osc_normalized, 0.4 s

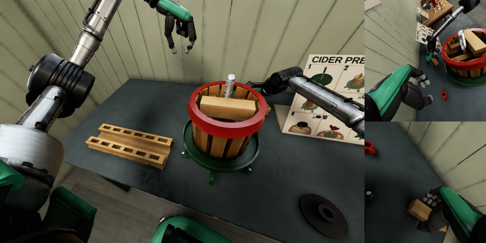R 705 -58 43, -7 -5 -100, 90 44 -9, 56, tips 15 11 125, 21 82 126, 4 82 125, -13 83 122, -27 85 109. L 608 230 321, 0 0 -100, -42 91 0, 26, tips 14 -22 124, 24 -62 125, 7 -62 125, -10 -42 56, -21 -41 51. Base. Camera 177 35 468, 60 32 -74, 38 -92 -9

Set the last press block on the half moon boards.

[-0.001, -0.005, -0.010, 0.000, 0.000, 0.000, 0.01, 0.000, 0.033, 0.000, 0.000, -0.026, 0.000, 0.000, -0.032, 0.000, 0.000, -0.030, 0.000, -0.001, -0.031, 0.000, 0.000, 0.000, 0.000, 0.000, 0.000, 0.000, 0.46, 0.000, 0.000, 0.000, 0.000, 0.000, 0.000, 0.000, 0.000, 0.000, 0.000, 0.000, 0.000, 0.000, 0.000, 0.000, 0.000, 0.000, 0.000]
